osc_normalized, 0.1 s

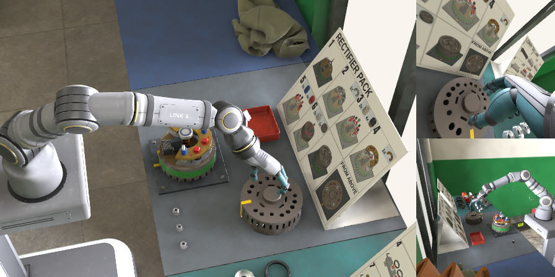R 607 -193 110, 0 0 -100, 75 -67 0, 57, tips 13 7 105, 20 78 106, 5 75 105. Base. Camera 315 -1001 1279, 12 64 -76, 98 -21 -2

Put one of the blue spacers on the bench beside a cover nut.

[-0.052, 0.045, 0.069, -0.001, -0.002, 0.111, -0.30, 0.000, 0.011, -0.001, 0.000, -0.017, -0.001, -0.001, -0.012, 0.000, 0.000, 0.000, 0.000]
